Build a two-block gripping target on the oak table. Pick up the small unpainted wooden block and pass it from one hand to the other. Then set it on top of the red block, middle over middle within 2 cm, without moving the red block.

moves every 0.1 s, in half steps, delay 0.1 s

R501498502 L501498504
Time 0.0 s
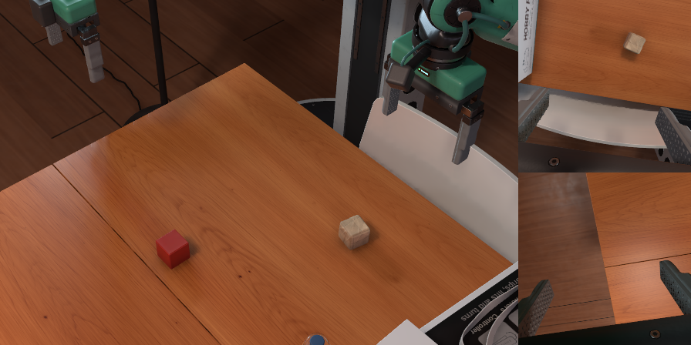C546 R429692492501600500565499424110e409674576 L552681439500600500436500576110e634666455

R506498500501504496500e501492496 L489504506500502500500
R517496495501510491500e500482494 L473514507500504500465
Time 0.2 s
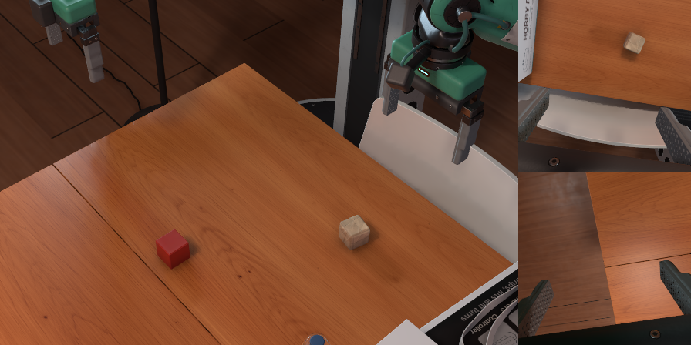C546 R430692492501600500565499424110e409674576 L552681439500600500436500577110e634666455

R527494487501518485500e503478489 L454532508500508500500
R539492479500524481500e507480483 L440554511498510501500
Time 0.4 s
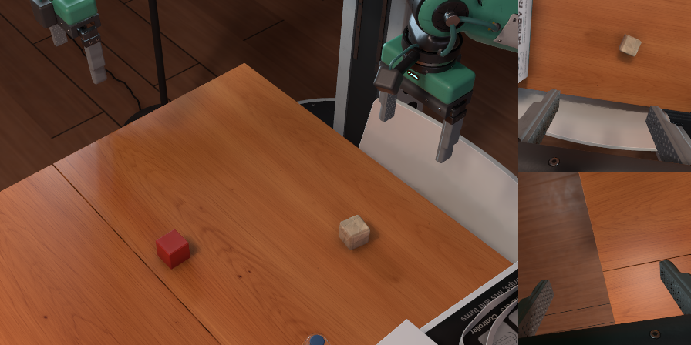C546 R432691491505600500561497421110e409673575 L548683439500600500437500578079e634662455

R546490473501526477500e510482480 L441574513498512501500
R548490472501526477500e510480480 L451584511501512502500
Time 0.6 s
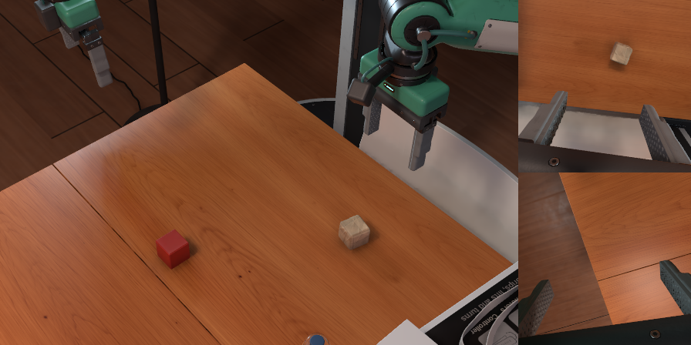C546 R436691488512599500553493415110e410670574 L541690440501600500440501580075e633651454

R546490473503526476500e509478482 L463592508501512502500
R548488472503528476500e508482487 L474596504499512503500
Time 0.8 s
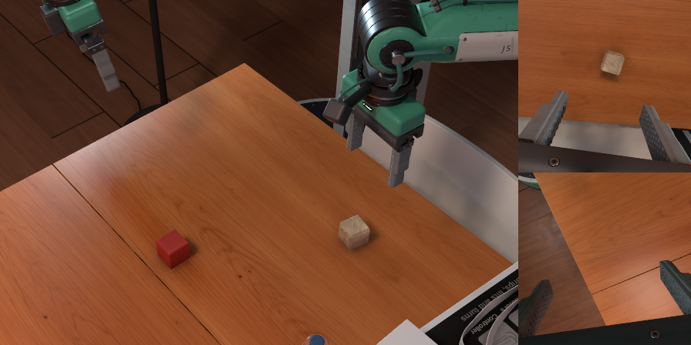C546 R441690485521598500544490411110e411668572 L537700441501600500444500583075e630642452

R545490475501528477500e509498489 L483588505499512503500
R539490479501526477500e510510491 L491578505501512502500
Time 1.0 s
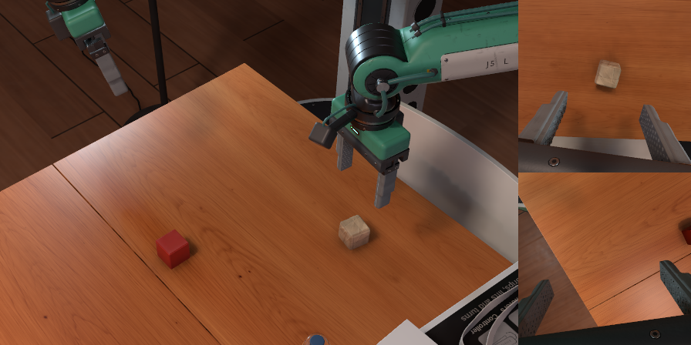C546 R446689482529596498533488406110e412666570 L534710441501600500448500585075e626636451

R529492485502522479500 L495560504501512502500
R522494489501518483500 L499542503498508501500
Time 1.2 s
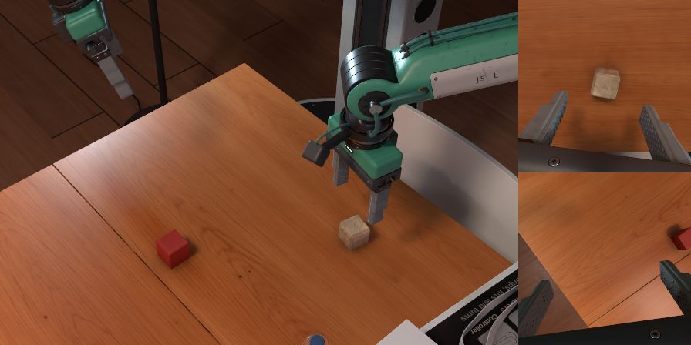C546 R450688480537593496523486404110e413667569 L534718442501600501452500588075e622635449

R513496496499512490500 L501522502498504501500
R506496500 L501508504
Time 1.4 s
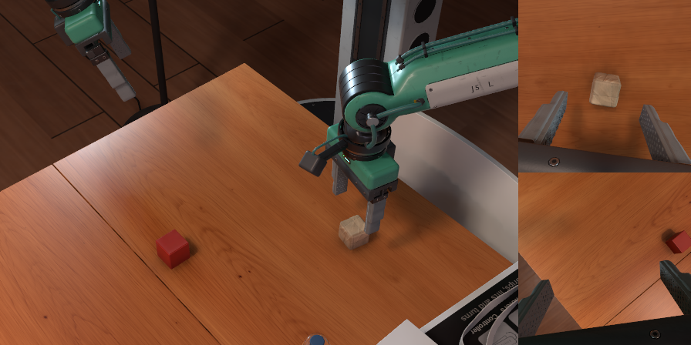C546 R452688478542591494517486402110e413668569 L533722442501600500454501589075e621634448

hold
hold
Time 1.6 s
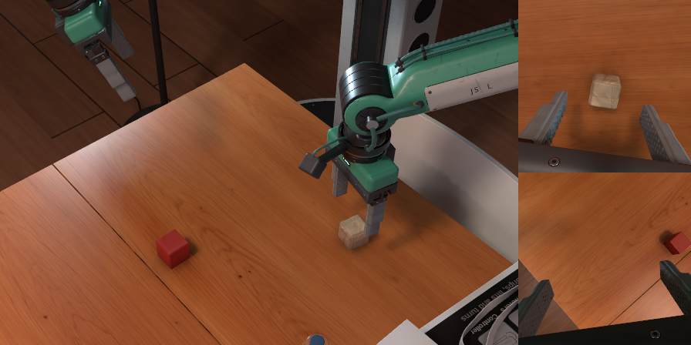C546 R452688478542590493515485402110e413669569 L533723442500600500454500589075e620634448

hold
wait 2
R502496506 L501494504
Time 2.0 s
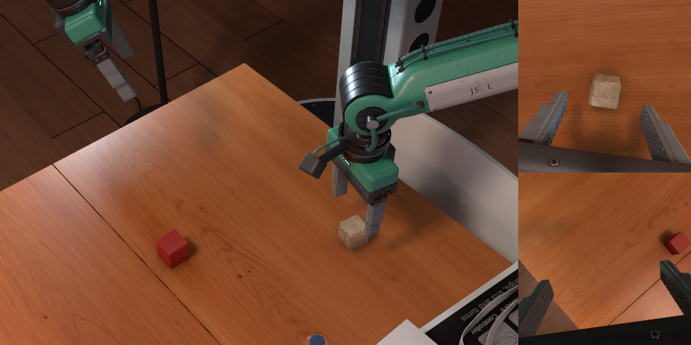C546 R452688478542590493516485402110e413669569 L533723442500600500454500589075e620634448

hold
hold
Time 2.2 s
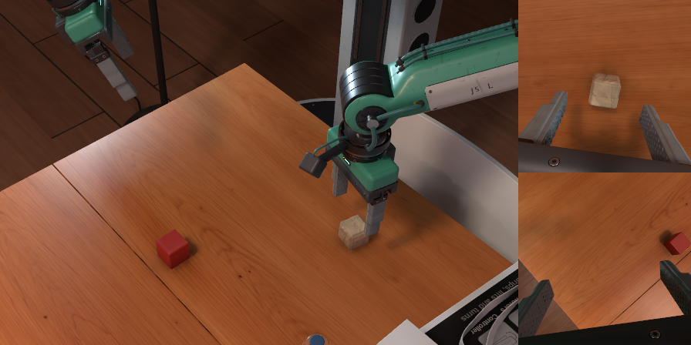C546 R452687479542590493516485402110e413669569 L533722442500600500454500589075e620634448

hold
L501524504
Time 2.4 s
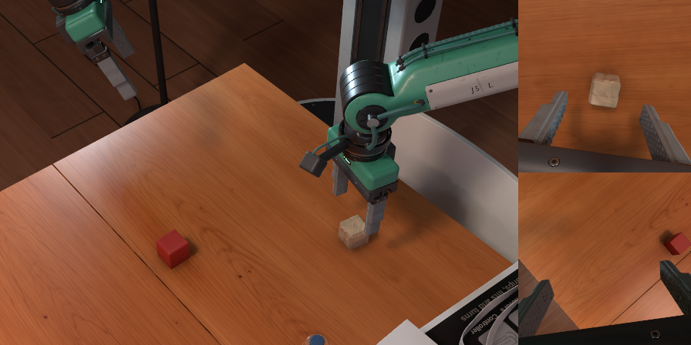C546 R452687479542590493516485402110e413669569 L533722442500600500454500589075e621635448

L504550505500502500500
L504562505
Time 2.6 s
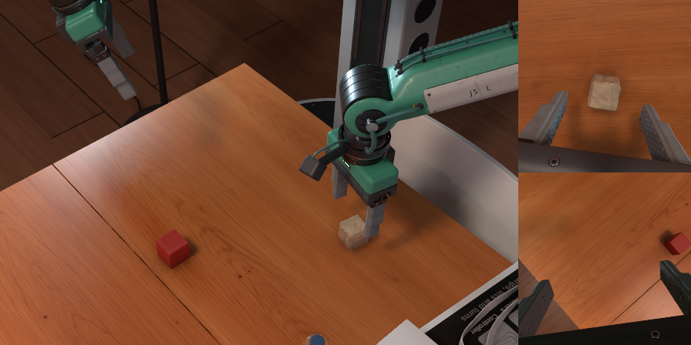C546 R452687479542590493516485402110e413669569 L534726442500600500454500589075e620634448

L501556504
L501542504
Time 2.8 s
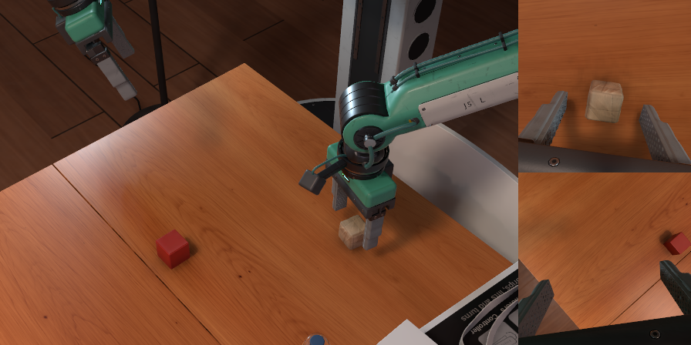C546 R452687479542590493516485402110e413669569 L534733442500600500455500589075e617634446

L501526504
L501512504
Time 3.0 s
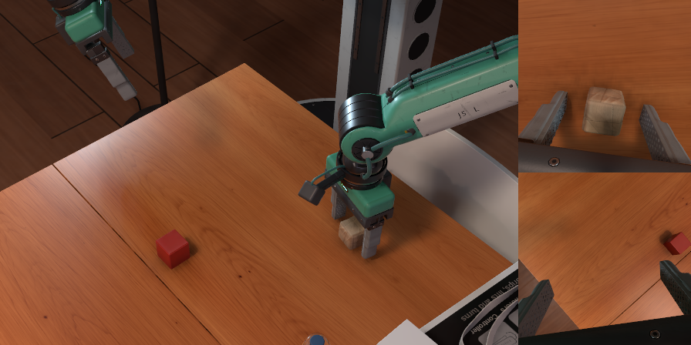C546 R452687479542590493516485402110e413669569 L534737442500600500455500589075e614634445

hold
hold
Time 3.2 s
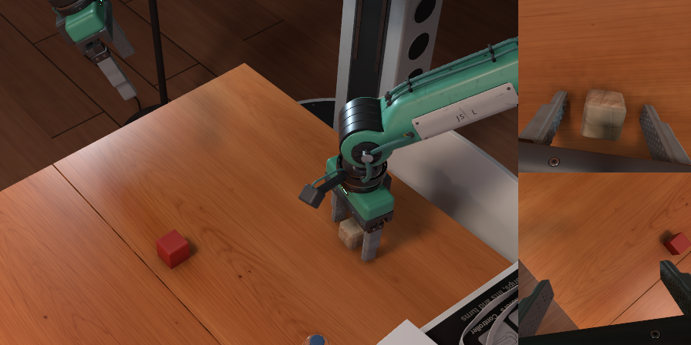C546 R452687479542590493516485402110e413669569 L534738443500600500455500589075e613634444

L501496502500500500460
L501496502500500500460
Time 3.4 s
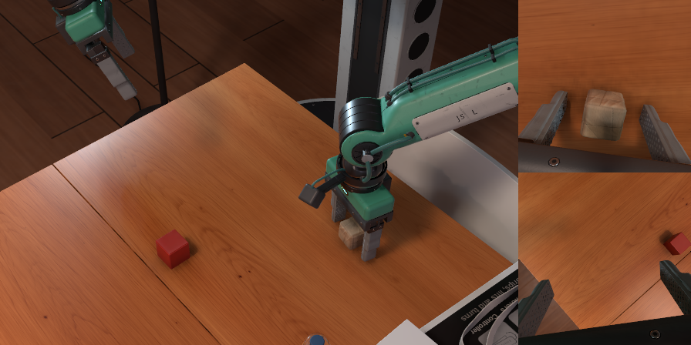C546 R452687479542590493516485402110e413669569 L534738443500600500455500589075e613634444

L501496502500500500460
L501498502500500500460
